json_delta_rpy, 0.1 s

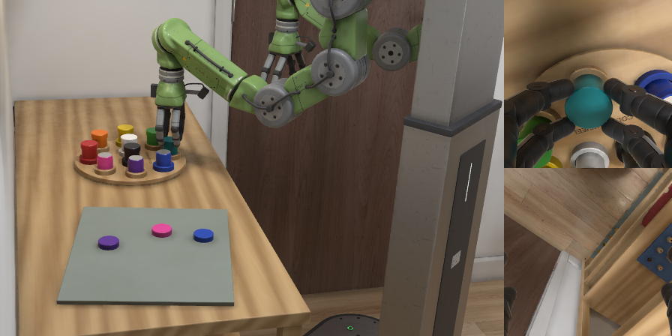R 410 -97 140, 0 0 -100, 0 100 0, 126, tips 18 -74 147, 18 74 147, -18 74 147, -18 -74 147. L 492 261 63, 0 0 -100, -53 85 0, 23, tips 20 20 145, 18 -19 146, -18 -19 145, -18 20 145. Base. Camera -798 1705 802, 54 -75 -39, -80 -60 5

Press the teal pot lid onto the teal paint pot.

{"left": {"position": {"x": -0.5, "y": 0.1, "z": 8.9}, "grip": 0.36, "thumb": {"thumb_x": -0.2, "thumb_y": 2.2, "thumb_z": 0.1}, "index": {"index_x": 0.0, "index_y": -2.7, "index_z": 0.1}, "middle": {"middle_x": 0.0, "middle_y": -2.6, "middle_z": 0.1}, "ring": {"ring_x": 0.0, "ring_y": 2.5, "ring_z": 0.0}}}
